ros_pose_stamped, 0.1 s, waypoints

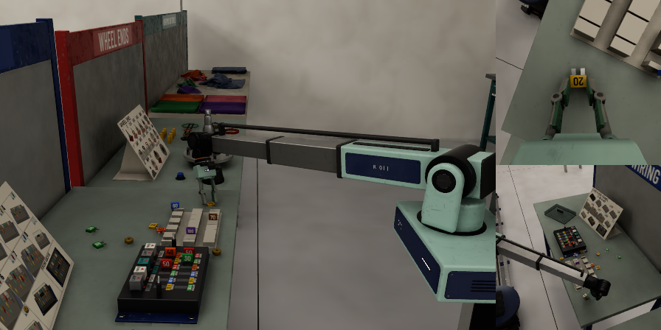R 703 -571 870, -19 38 -90, 89 45 0, 28. Base. Camera 556 1092 1578, 0 -95 -32, -100 -1 2
pose: {position: {x: 0.7035, y: -0.5712, z: 0.8704}, orientation: {x: -0.511, y: -0.832, z: -0.114, w: 0.186}}
gripper: {position: 0.0277}
base: {forward: 0.0000, left: 0.0000, turn_left: 0.000}

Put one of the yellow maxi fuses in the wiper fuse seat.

pose: {position: {x: 0.7035, y: -0.5712, z: 0.8894}, orientation: {x: -0.516, y: -0.829, z: -0.114, w: 0.182}}
gripper: {position: 0.0159}
base: {forward: 0.0000, left: -0.0001, turn_left: 0.000}
